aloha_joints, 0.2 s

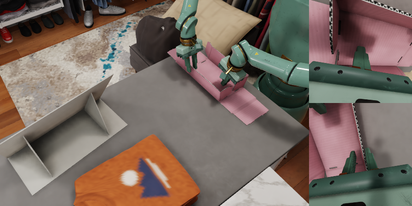R joints 110 42 -119 88 -83 65 -73, 565 -194 55, 0 31 -95, 100 0 0, 24. L joints 92 5 -97 84 107 -84 103, 489 -59 28, 1 -21 -98, -1 -98 21, 0. Torso joints 254. Base. Camera 1216 447 925, -36 -51 -78, -82 57 0
[1.608, 0.095, -1.686, 1.468, 1.866, -1.464, 1.801, 0.00, 1.922, 0.739, -2.069, 1.532, -1.456, 1.140, -1.280, 0.22, 0.254, 0.000, 0.000, 0.000]

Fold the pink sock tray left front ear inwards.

[1.608, 0.095, -1.686, 1.467, 1.867, -1.464, 1.801, 0.00, 1.979, 0.770, -2.064, 1.537, -1.446, 1.213, -1.326, 0.22, 0.254, 0.000, 0.000, 0.000]
